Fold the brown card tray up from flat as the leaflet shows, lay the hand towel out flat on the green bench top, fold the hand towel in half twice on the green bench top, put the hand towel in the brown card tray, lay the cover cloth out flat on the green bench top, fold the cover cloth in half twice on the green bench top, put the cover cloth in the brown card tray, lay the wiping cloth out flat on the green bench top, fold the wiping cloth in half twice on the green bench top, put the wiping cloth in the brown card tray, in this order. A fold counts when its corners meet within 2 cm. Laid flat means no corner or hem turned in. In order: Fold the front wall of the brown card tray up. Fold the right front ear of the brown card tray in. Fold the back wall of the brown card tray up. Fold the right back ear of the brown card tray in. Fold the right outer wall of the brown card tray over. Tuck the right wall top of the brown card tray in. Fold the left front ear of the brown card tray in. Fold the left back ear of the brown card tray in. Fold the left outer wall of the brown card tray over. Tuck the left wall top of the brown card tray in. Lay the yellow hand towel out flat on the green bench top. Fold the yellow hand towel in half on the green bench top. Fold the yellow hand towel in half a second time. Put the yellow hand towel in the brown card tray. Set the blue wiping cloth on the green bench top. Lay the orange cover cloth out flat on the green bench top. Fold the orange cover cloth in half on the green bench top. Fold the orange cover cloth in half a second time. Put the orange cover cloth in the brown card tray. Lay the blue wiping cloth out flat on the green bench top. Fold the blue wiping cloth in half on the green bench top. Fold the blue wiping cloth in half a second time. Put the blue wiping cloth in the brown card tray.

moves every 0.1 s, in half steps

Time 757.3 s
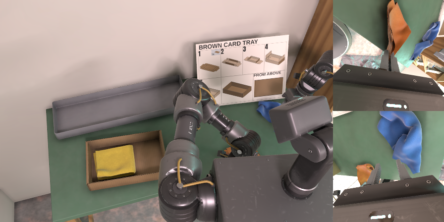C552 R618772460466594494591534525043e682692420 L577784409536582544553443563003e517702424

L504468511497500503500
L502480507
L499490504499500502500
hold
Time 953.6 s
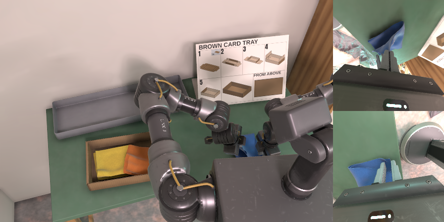C552 R594796420498600505526505404016e647699431 L569776424542585532519457588002e484694423

hold
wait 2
R500502500
R500506500503500500500
R500508500
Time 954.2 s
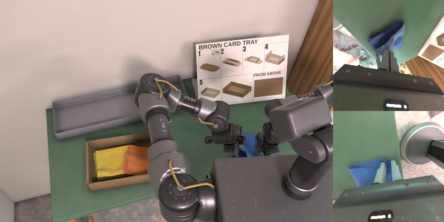C552 R594797420498600506526506404016e646700431 L569776424542585532519457588002e484694423

R501508498500500500497
hold
R501504498500500500495
hold
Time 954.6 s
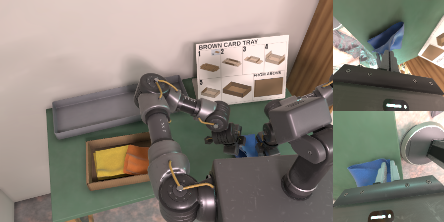C552 R594797420498600506526507404011e646700431 L569776424542585532519457588002e484694423

R501506496502500501497
hold
R502504494503500500497
R502504494503500500500
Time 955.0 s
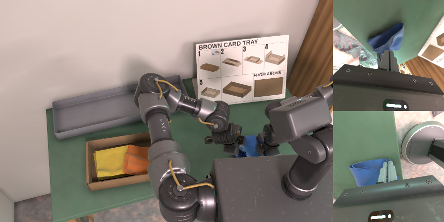C552 R594797419498600508526508404001e647700431 L569776424542585532519457588002e484694423

R502506494504500501506
hold
hold
hold
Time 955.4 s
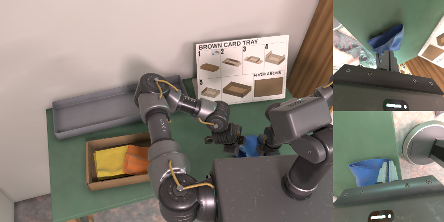C552 R594797419497599510526511404005e647701431 L569776424542585532519457588002e484694423

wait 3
R501502498
R501498498
R501492498
R500486500500500500503
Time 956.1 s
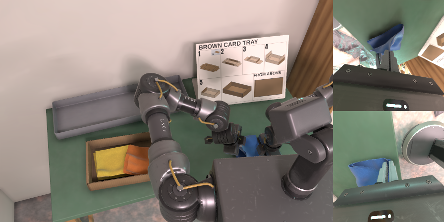C552 R594796419497599510526510404005e647700431 L569776424542585532519457588002e484694423

R503484500498496499500
R507482498497492497506e503476503
R510478498494486498500
R511476496493480496503
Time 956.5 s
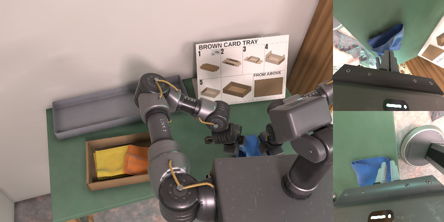C552 R595793418498600508531508405011e647696431 L569776424542585532519457588002e484694423

R513478498493474496500
R515480498493470496503
R515482498494466498500
R515484498494464498500
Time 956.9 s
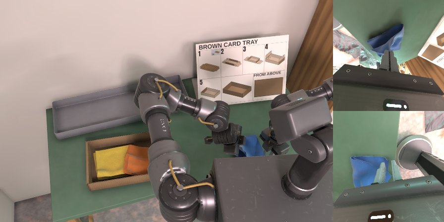C552 R599788418499600503553503415017e650692431 L569776424542585532519457588002e484694423

R513488498496466499500
R510492498497472497503
R507494498498476499500
R506496500498480499500
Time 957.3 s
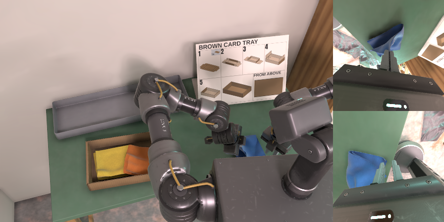C552 R601787418500600500568500427020e652690431 L569776424542585532519457588002e484694423

hold
R503500500500496500500
hold
hold
hold
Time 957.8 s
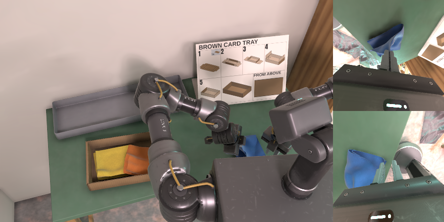C552 R601787418500600500571500429020e653689431 L569776424542585532519457588002e484694423

R500500497505502504500 L500502497500502500500
R500500494509502508500 L502504494501502498500
R502498491514504512500 L505508491501502498500
R501498490517504514504 L505508491501502498500
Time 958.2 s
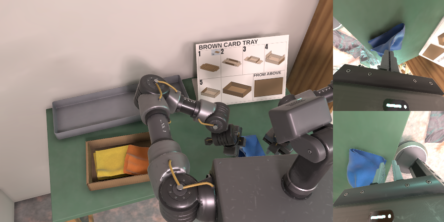C552 R601786417494600507569509428020e656690430 L569777423543584532520457588002e484696423

R501498487521504518500 L506512490503504500500
R499498486526506522500e529520491 L506512487504506498500
R495498485527506526500 L507514485504506498500
R492500485527504526500 L505514485504504498500
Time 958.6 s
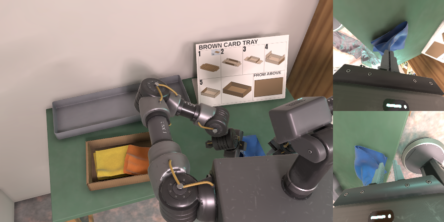C552 R600786414479595525563532430024e662695428 L570780420545583532523454586002e484699423

R488506484527504526500 L506516487504504498500
R482508484527504524500 L506514490503504497500
R479510484524502521500 L505514491503504497500
R475508486518502519500e557598449 L502510491503504497500
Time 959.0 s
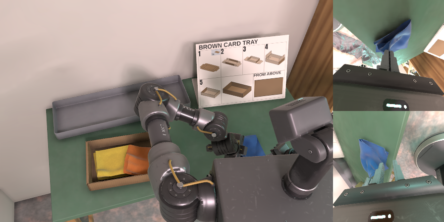C552 R597788411466585541555553436024e667708425 L571783418547582533524452584002e483704422

R476506485515500516500 L501508493
R488504489514502512500 L504506493501502498500
R500502497 Le504498501
Re531540461
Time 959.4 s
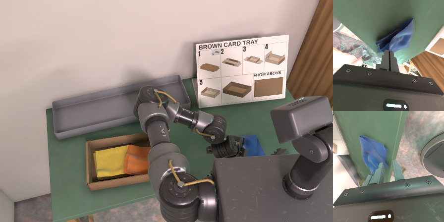C552 R595789409461579547551561439024e681728411 L572784417548581533525451583002e482707421

Re514518481 L499498502500500500500
Re509512487
Re501502498 L500500500
R501500498502500501500e500502500
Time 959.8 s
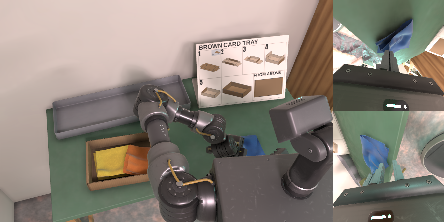C552 R595789409461579547551561439024e682730408 L572784417548581533525451583002e483706421

Re502502501
R494502500500502500503e488494511
R486502501
R476508500500504500506e431466554
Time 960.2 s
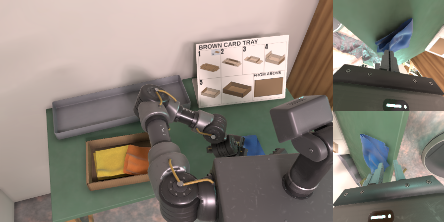C552 R593789409461579548550562439033e680729410 L572784417548581533525451583002e483706421

R469514497499508502500e372428595
R461518493499508502505e304378619
R468520494497508500500e259346600
R495518509501508496500e264352557
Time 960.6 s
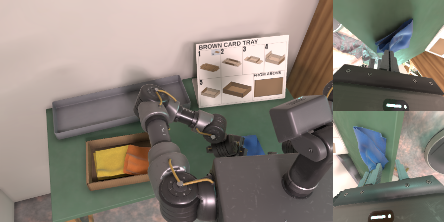C552 R586792408462579549545562436038e646709429 L572784417548581533525451583002e483706421

R508510515501506496500e330406516
R508504512e399460497
R505504504498502499500e454490495
hold
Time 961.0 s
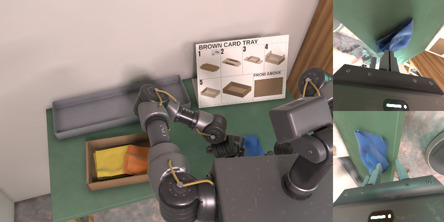C552 R587793410464579551545562435038e622698431 L572784417548581533525451583002e483706421

R502502501
hold
hold
hold
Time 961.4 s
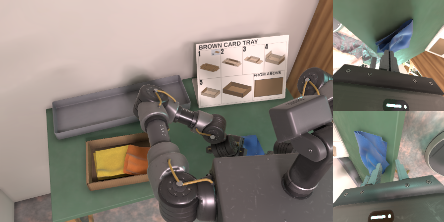C552 R587793410465579550545561435038e622698431 L572784417548581533525451583002e483706421

R474506478495494503504e597576495
R472506484e699646469
R496508505500494500500e742680426
R509508514503492497500e708668386
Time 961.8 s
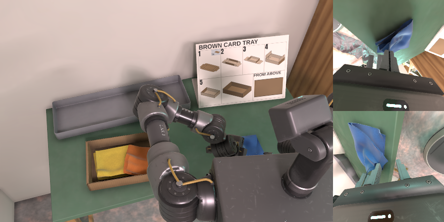C552 R584795409463580547548560436042e651719425 L572784417548581533525451583002e483706421

R506516508503492497500e661646373
R499514504e607604386
R496512505503498500500e565568416
R495508503502500501503
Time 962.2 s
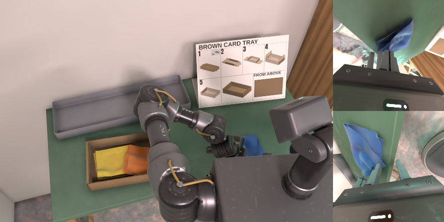C552 R585799410463580546550559437042e675741405 L572784417548581533525451583002e483706421

R497506503502500501500
hold
R499498502502500501497
hold
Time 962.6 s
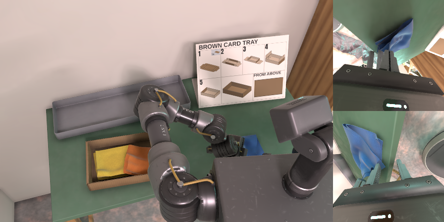C552 R584800410462580547550560438045e677744400 L572784417548581533525451583002e483706421

hold
hold
hold
hold
R500502500
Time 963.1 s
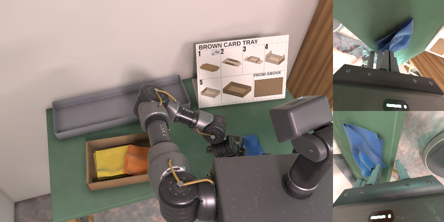C552 R584800410462580547550560438040e678745400 L572784417548581533525451583002e483706421

R500504500
R500506500
R501506498
R504504498
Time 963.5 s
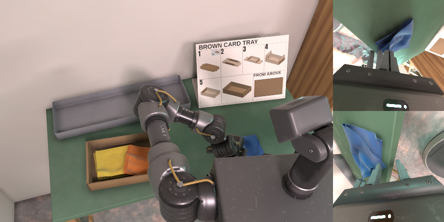C552 R584800410462580547550561438040e679746397 L572784417548581533525451583002e483706421

R508504499
R511504499
R515504498
R518504494
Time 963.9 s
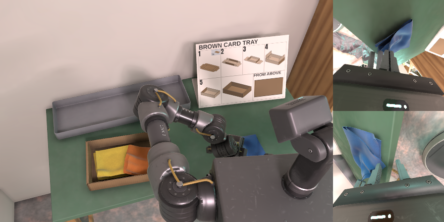C552 R586800410462580547550561438040e682746395 L572784417548581533525451583002e483706421

R521504494
R519504493
R517506493
R515504495
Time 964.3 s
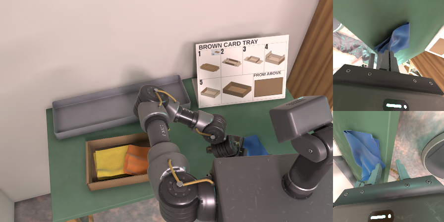C552 R590800409462579547550561438040e687747390 L572784417548581533525451583002e483706421

R515504492
R514504493
R511504494
R510504495
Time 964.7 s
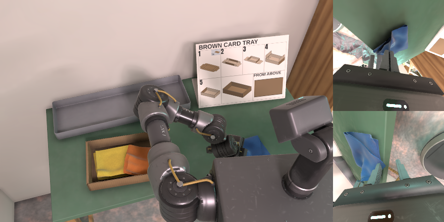C552 R592800408462580547550561438040e690748386 L572784417548581533525451583002e483706421

R510504495
hold
hold
hold
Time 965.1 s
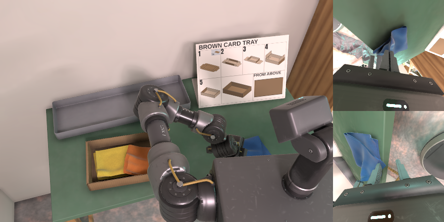C552 R593800408462580547550561438040e691748384 L572784417548581533525451583002e483706421

R499502502498500499491
R496498505498500499482
R495498506
R496500505498500499485
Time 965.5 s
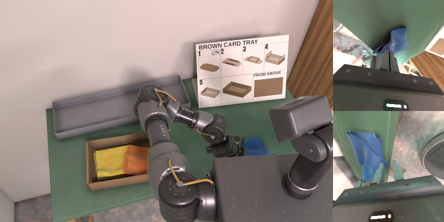C552 R592798409462579547550561438017e689746389 L572784417548581533525451583002e483706421

R497502503
R499504504498500499493
R499502504
R499504502498500499497
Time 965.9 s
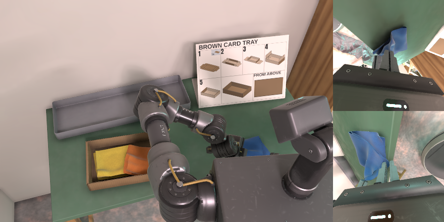C552 R591798410462579547550561438009e687743394 L572784417548581533525451583002e483706421

R499500502
R499498502
R497496500
R497494500497500500495
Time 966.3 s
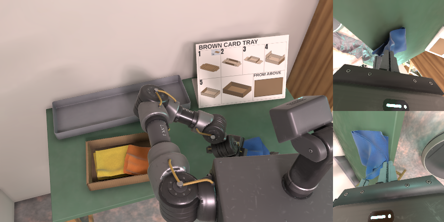C552 R591797410462579547550561438002e685740399 L572784417548581533525451583002e483706421

hold
R500498500
hold
hold
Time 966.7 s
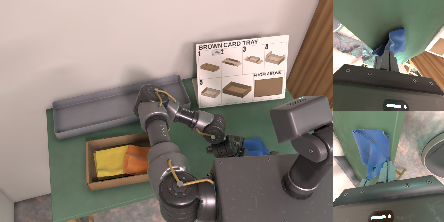C552 R590796410462580547550560438001e682736403 L572784417548581533525451583002e483706421

hold
hold
R502492504497496500500 L498496499
R503484508496494502500 L497492500497498500500
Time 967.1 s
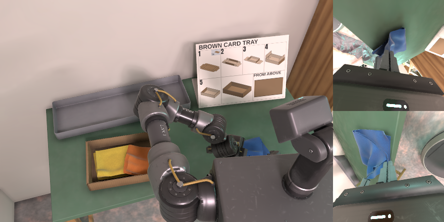C552 R590795411461580545551560438001e682735405 L572783417548581533525451583002e483706421

R507480514493492502500 L497490500496498499500
R509482514490492502500 L499490502494496498500
R508478515489492504500 L499488502496496499500
R508474515486492504500 L500488503494494500500
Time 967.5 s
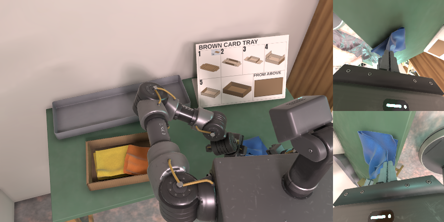C552 R592791413457582538553557437001e684725410 L571781418548582532523454586002e483703422

R509472521485494505500 L500490503494490500500
R510472525483494507500 L499490504495486503500
R510474528481496507500 L498492506498480506500
R512470529479496509500 L499492504499476507500
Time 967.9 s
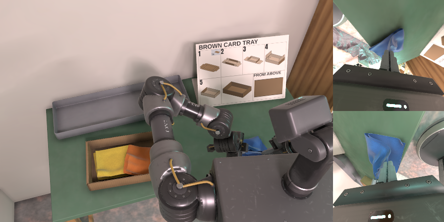C552 R594785418452584526553551432001e689715411 L571779419543584534514457589002e488698423

R512470532477498509500 L499492504501470508500
R511470533475498507500 L499490507502468510500
R505470536475500505500 L496490510500466506500
R500472537475502502500 L495490512499466502500
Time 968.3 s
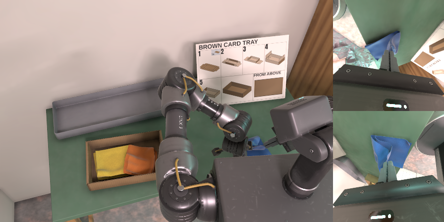C552 R595780424447584513551543426001e692707411 L572778420532585542499456590002e504691426

R494474537476504497500 L490488515494470495500
R491476537476504495500 L487488518488476489500e477482502
R490478539475506492500e460462534 L486486522482478487500
R491478540475508492500 L487486524479480487500
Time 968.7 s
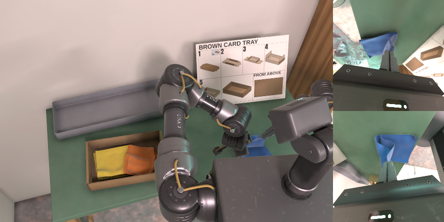C552 R593774432449586498549527417001e687701416 L570774424531586540477465591002e503687426

R493478542478508492500 L486484525476482487500
R495486536479508490500 L487488524475486486500
R495486536482510490500 L486486525478488486500
R495488533484510491500 L486488522478490486500
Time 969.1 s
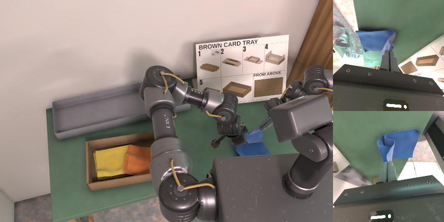C552 R591770439453587488545512412001e679696421 L568772429536588531466482592002e489687424

R495492527487508491500 L486490519478492489500
R497494524487506491500 L487492518479492490500
R499496523489506491500 L488492516481494491500
R499496520491506492500 L490492515484494491500
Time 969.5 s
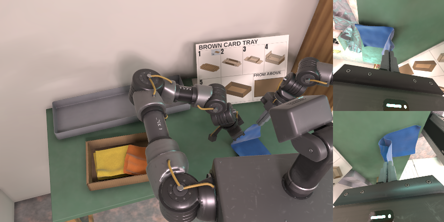C552 R590769444456588481542502409001e672694425 L567770433542588521460497592002e480689422

L492496509488496495500
R503500505
L497500497
hold
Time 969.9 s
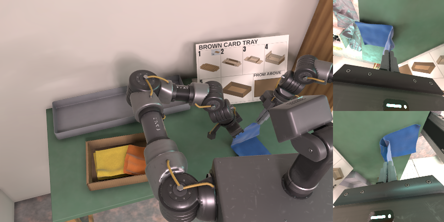C552 R589768445457588480541500409001e670693426 L567769434543588519459500591002e478689422

hold
hold
hold
R499502510501502496500 L489502506496500502500
